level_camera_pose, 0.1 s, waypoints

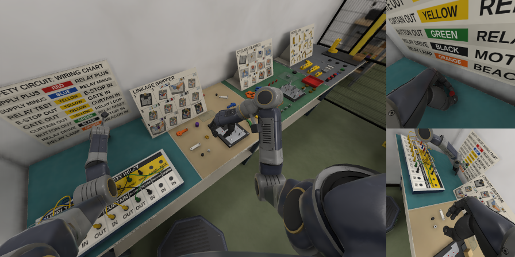R 118 485 353, 0 100 0, -97 0 23, 23, tips 15 28 125, 23 66 126, 6 66 125, -10 40 66, -21 39 59. L -527 693 489, 4 90 43, 100 0 -9, 3, tips 17 -33 125, 16 -59 126, 6 -44 67, -10 -41 60, -21 -40 54. Base. Head -11 52. Camera 708, 0 78 62, 100 0 0
R530621338500600500403500523023t500500500i500500500m500500500r500500500l500500500 L368673372504590543600500491003t500500500i500500500m500500500r500500500l500500500 B500500500 E500500

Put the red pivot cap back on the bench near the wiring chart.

R529621338499600500403500523023r500500499l499500500 L368674372504591542600500491000t500496499i500504499m500500499r500499499l500499499
